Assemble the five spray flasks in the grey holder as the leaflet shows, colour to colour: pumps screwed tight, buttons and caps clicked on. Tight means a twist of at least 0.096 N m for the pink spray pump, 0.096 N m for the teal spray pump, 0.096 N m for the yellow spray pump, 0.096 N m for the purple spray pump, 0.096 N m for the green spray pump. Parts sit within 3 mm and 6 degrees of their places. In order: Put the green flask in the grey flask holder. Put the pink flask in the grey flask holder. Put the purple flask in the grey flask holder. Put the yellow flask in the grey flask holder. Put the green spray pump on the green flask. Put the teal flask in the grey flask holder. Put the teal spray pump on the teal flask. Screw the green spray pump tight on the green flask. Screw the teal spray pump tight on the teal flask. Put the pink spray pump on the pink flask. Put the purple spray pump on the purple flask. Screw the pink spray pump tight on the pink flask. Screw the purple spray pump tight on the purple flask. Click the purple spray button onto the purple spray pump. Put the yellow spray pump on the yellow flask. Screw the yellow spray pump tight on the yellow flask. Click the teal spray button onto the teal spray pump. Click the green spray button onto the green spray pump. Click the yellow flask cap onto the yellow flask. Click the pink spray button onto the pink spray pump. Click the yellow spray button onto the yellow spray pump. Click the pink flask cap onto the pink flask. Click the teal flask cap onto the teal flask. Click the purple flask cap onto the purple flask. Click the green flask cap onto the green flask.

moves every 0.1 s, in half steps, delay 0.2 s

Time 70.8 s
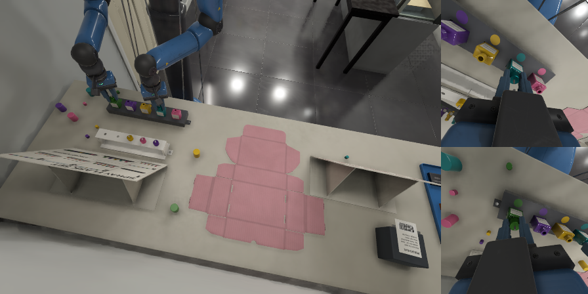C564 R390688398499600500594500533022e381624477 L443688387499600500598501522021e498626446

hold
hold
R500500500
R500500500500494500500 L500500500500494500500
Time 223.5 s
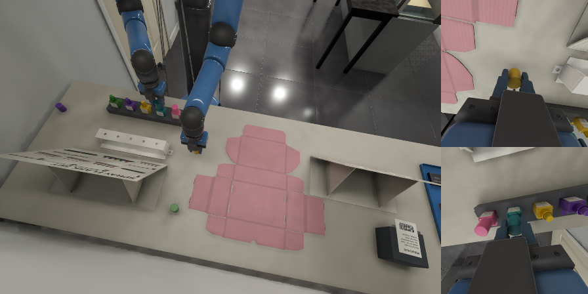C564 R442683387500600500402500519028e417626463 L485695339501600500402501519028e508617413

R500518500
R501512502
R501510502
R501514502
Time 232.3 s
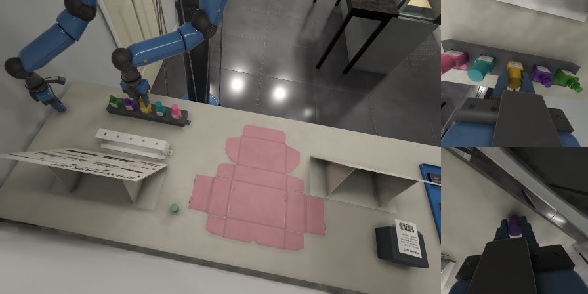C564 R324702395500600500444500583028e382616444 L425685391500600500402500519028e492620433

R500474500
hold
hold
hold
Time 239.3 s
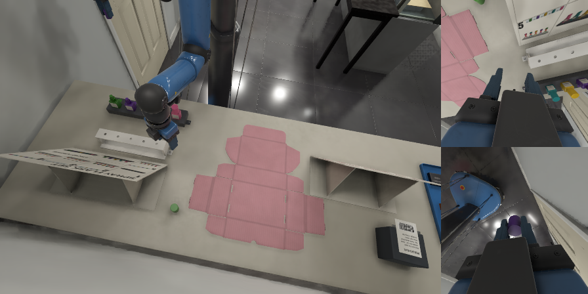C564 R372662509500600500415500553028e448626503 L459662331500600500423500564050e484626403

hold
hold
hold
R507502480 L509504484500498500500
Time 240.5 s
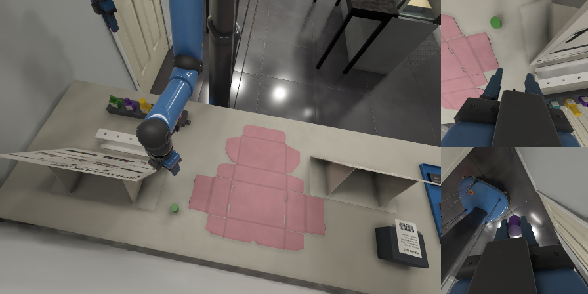C564 R383665478500600501417499556028e455626506 L466670304500600501416499554050e479624378

R537512372 L493546419498488501500
R539512372 L490562446497492499500
R539512372 L493574471
R537512374 L495560487
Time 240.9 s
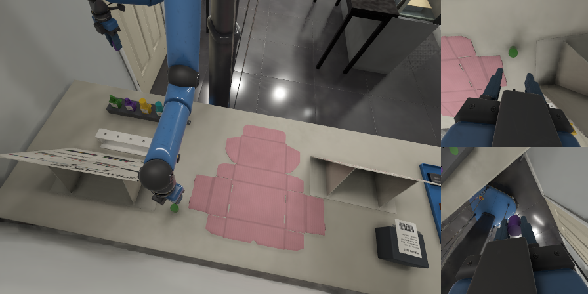C564 R391668451500600501417499556028e447626502 L467680284500600501411500545050e477617361

R537512374 L497536497
R539512372 L498516501
R537512372
R535512379
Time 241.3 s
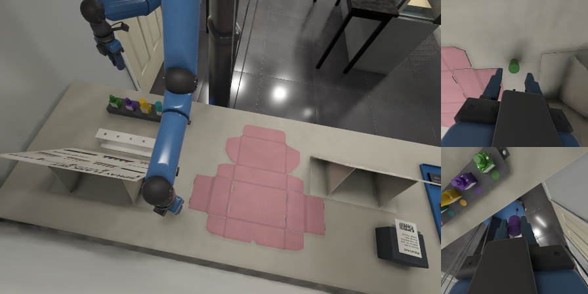C564 R399671423500600501417499556028e439625488 L466691281500600500410500544050e476616358

R531516392
R523518420
R514518454
R505512479498500501500
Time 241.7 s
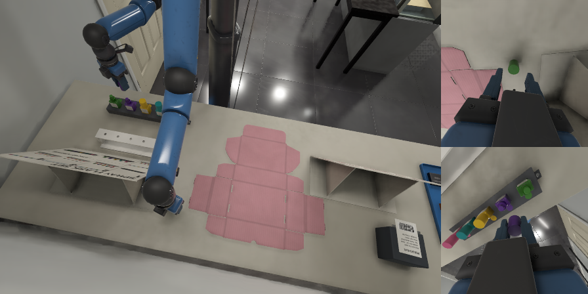C564 R406675398500600501417500556028e435620471 L466691281500600500410500544050e476616358

hold
hold
hold
hold
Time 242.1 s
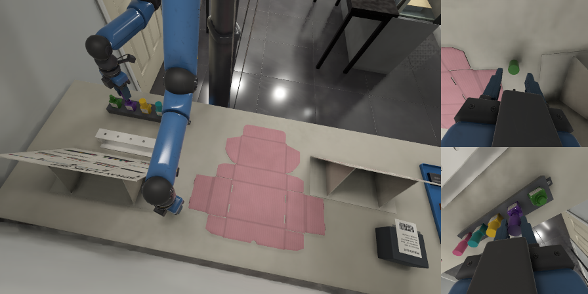C564 R407677394500600500417500556028e435619469 L466691281500600500410500544050e476616358

hold
hold
hold
hold
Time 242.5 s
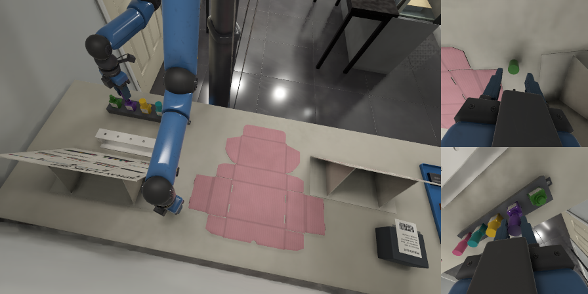C564 R407677394500600500417500556028e435619469 L466691281500600500410500544050e476616358

hold
hold
L499498503
hold
L500500500
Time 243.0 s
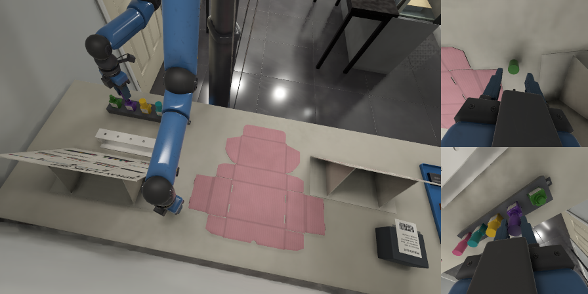C564 R407677394500600500417500556028e435619469 L466691281500600500410500544050e476616359

hold
hold
R500500500
R499504498
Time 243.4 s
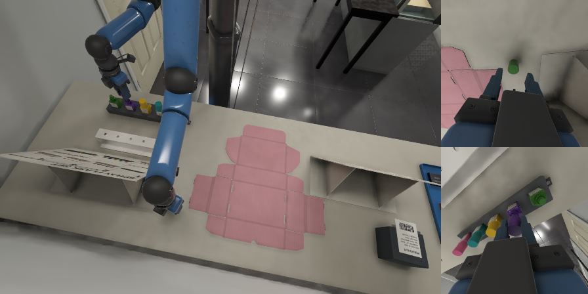C564 R407677394500600500417500556028e435619469 L466691281500600500410500544050e476616359

R499510498
R500514500
R501516502
R501518502
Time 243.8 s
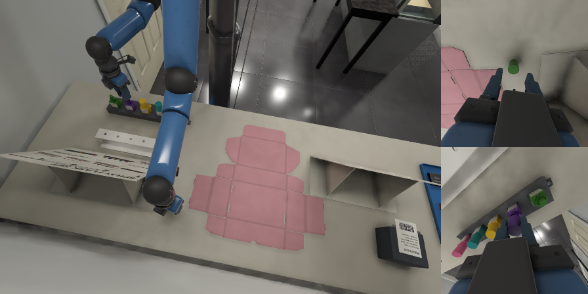C564 R407679394500600500417500556028e435619469 L466691281500600500410500544050e476616359

R501518502
R500516500
hold
hold
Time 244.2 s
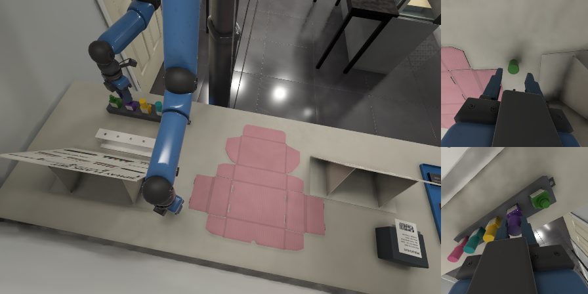C564 R407683394500600500417500556028e435619469 L466691281500600500410500544050e476616359

hold
R501510502 L503516501
R501518502 L504534500
R500518500 L504546500
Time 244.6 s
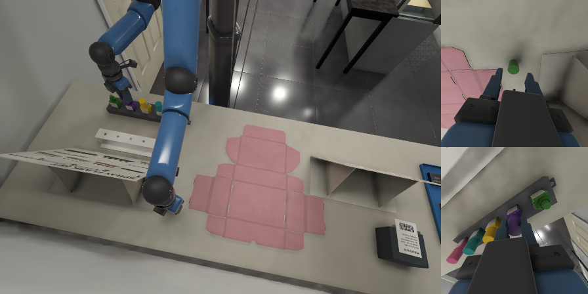C564 R407684394500600500417500556028e435619469 L466693281500600500410500544050e476616358

R500512500 L502550499
R500510500 L500542500
R500514500 L500526500
L500512500
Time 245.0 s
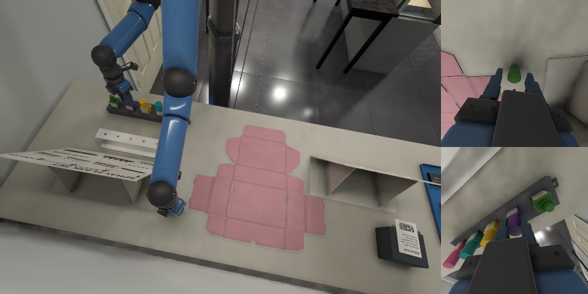C564 R407686394500600500417500556028e435618468 L466703281500600500410500544050e476613354

L500504500500498500469
R501506502
R501500502 L497500499500500500500
R501494502
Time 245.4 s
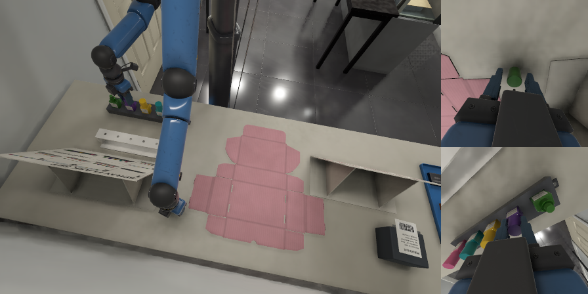C564 R407687394500600499417500556028e435618468 L466704281500600500410500544043e476613353

R501490502 L500500500
hold
hold
hold
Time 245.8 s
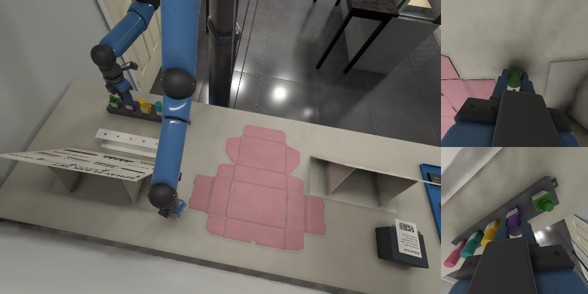C564 R407685394500600500417500556028e435619469 L466704281500600500410500544028e476613353

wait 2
L500496500
L500480500
L500462500
L501456502
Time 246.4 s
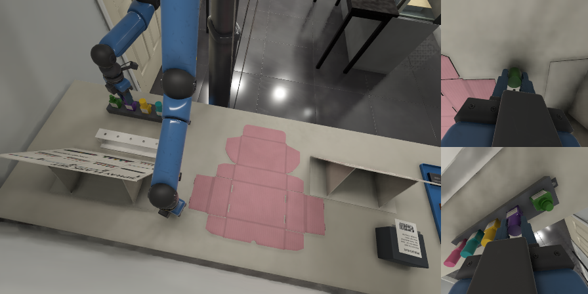C564 R407685394500600500417500556028e435619469 L466704281500600500410500544028e476613354

L501458502
L501474502
hold
hold
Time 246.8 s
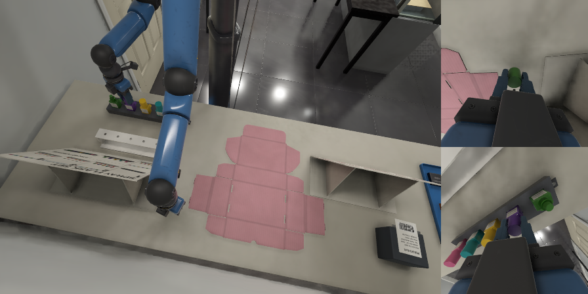C564 R407685394500600500417500556028e435619469 L466695281500600500410500544028e476615358

hold
L500498500
R500500500
R500504500
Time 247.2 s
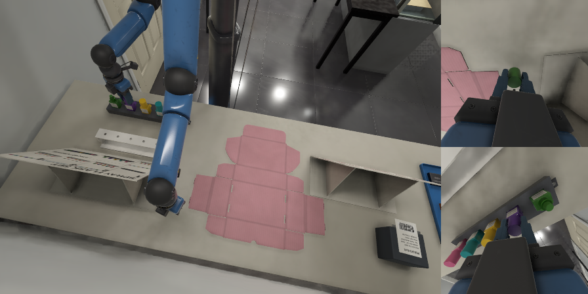C564 R407686394500600500417500556028e435619469 L466694281500600500410500544028e476615358

R500506500500500500518
hold
hold
hold
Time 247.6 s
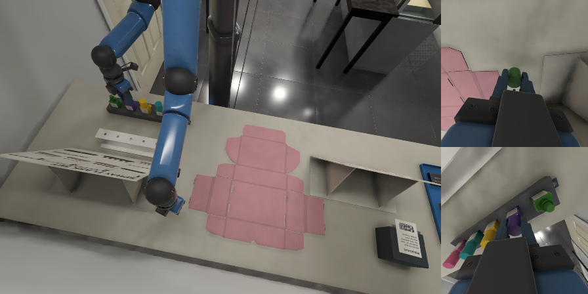C564 R407687394500600500417500556028e435619468 L466694281500600500410500544028e476615358

hold
hold
hold
hold
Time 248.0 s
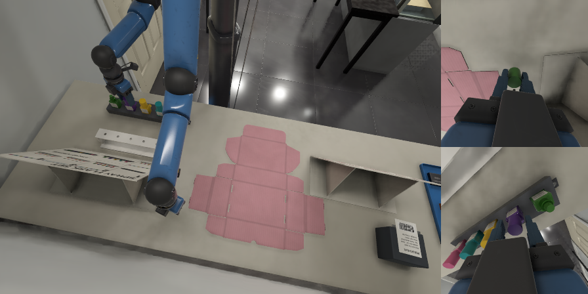C564 R407686394500600500417500556046e435619468 L466694281500600500410500544028e476615358

R501478502 L505494518498500501500
R501454504 L509486541498502501500
R506428517 L513476574498504501500
R513410534500500500540 L513466600496504501500
R523420566502500499540 L500464618498504501500
